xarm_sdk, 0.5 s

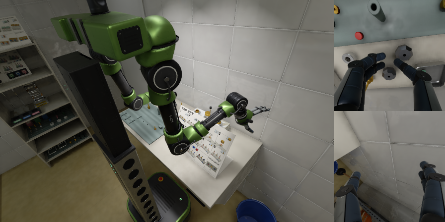R 539 -436 294, 78 -37 -50, 51 -9 86, 126, tips 0 -75 146, 12 74 147, -12 74 147. L 511 345 84, -1 -4 -100, 24 97 -4, 17, tips 0 18 145, 12 -17 146, -12 -16 146. Base. Camera -227 -632 939, 48 63 -61, 73 -67 -12
right.set_servo_cartesian([539.1, -435.8, 294.2, 120.5, 6.9, 68.7])
right.set_gripper_position(850)
right.move_thumb(0.0, -74.9, 145.6)
right.move_index(11.5, 73.7, 146.7)
right.move_middle(-11.5, 73.7, 146.7)
left.set_servo_cartesian([511.1, 344.6, 83.5, -177.5, 0.1, 166.2])
left.set_gripper_position(117)
left.move_thumb(0.0, 18.1, 145.4)
left.move_index(11.5, -16.5, 146.1)
left.move_middle(-11.5, -16.4, 146.3)
base.move(0.0, 0.0, 0.0)

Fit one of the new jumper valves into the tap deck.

right.set_servo_cartesian([538.9, -435.8, 294.3, 120.5, 6.8, 68.7])
right.move_thumb(0.0, -74.8, 145.6)
right.move_index(11.5, 73.6, 146.8)
right.move_middle(-11.5, 73.6, 146.8)
left.set_servo_cartesian([416.1, 246.6, 77.0, -177.2, 0.0, 160.9])
left.set_gripper_position(118)
left.move_thumb(0.0, 17.7, 145.3)
left.move_index(11.5, -16.6, 146.1)
left.move_middle(-11.5, -16.5, 146.3)
base.move(0.0, 0.2, 0.0)
